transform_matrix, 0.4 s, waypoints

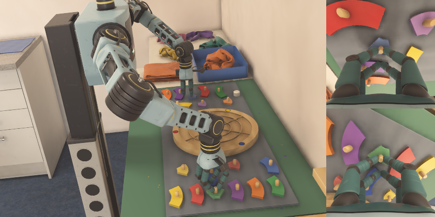R 338 -360 39, 0 0 -100, -93 -37 0, 7, tips 19 -11 131, 19 12 130, -19 6 129, -19 -6 129. L 331 352 39, 0 0 -100, -14 -99 0, 7, tips 19 12 131, 19 -11 131, -19 -6 129, -19 6 129. Base. Camera 218 -1324 812, -1 89 -45, 99 -4 -10
right matrix: 0.372 -0.928 0.000 0.338 -0.928 -0.372 0.000 -0.360 0.000 0.000 -1.000 0.039; gripper: 0.007; thumb: 0.019 -0.011 0.131; index: 0.019 0.012 0.130; middle: -0.019 0.006 0.129; ring: -0.019 -0.006 0.129
left matrix: 0.990 -0.140 0.001 0.331 -0.140 -0.990 0.003 0.352 0.000 -0.003 -1.000 0.039; gripper: 0.007; thumb: 0.019 0.012 0.131; index: 0.019 -0.011 0.131; middle: -0.019 -0.006 0.129; ring: -0.019 0.006 0.129
base: 0.000 0.000 0.000

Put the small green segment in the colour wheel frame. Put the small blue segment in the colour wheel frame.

right matrix: 0.372 -0.928 0.001 0.339 -0.928 -0.372 0.000 -0.361 0.000 -0.001 -1.000 0.066; gripper: 0.000; thumb: 0.019 -0.007 0.130; index: 0.019 0.005 0.129; middle: -0.019 0.005 0.129; ring: -0.019 -0.005 0.129
left matrix: 0.990 -0.140 0.001 0.331 -0.140 -0.990 0.003 0.352 0.000 -0.003 -1.000 0.069; gripper: 0.000; thumb: 0.019 0.009 0.130; index: 0.019 -0.005 0.129; middle: -0.019 -0.005 0.129; ring: -0.019 0.007 0.130
